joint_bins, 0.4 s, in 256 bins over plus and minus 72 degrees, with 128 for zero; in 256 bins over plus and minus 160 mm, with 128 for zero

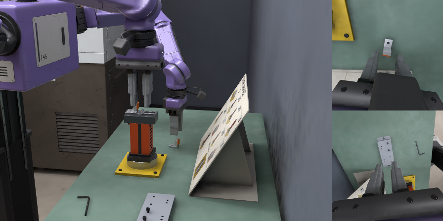R joints 143 43 31 89 100 92 78, 540 -330 333, 0 0 -100, -99 -12 0, 19. L joints 100 38 51 100 75 66 37, 485 183 71, 0 0 -100, 5 100 0, 38. Torso joints 823. Base. Camera 838 -1147 593, -27 91 -31, 96 28 0

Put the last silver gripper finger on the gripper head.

128 128 128 128 128 128 128 51 120 125 128 122 127 122 129 102 128 128 128 128
